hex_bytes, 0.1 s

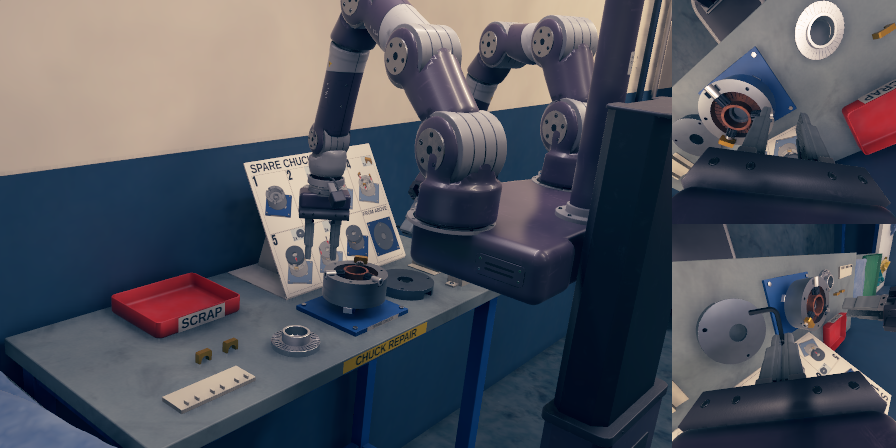R 194 473 1482, -47 71 -52, -48 -71 -53, 5. L 4 477 1309, -1 100 -1, -100 -1 -7, 37. Base. Camera 616, 2 30 95, 100 -7 0

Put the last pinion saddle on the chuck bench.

8017FD7FD800800800FFF7457598087FC7FF8A19A4800800800
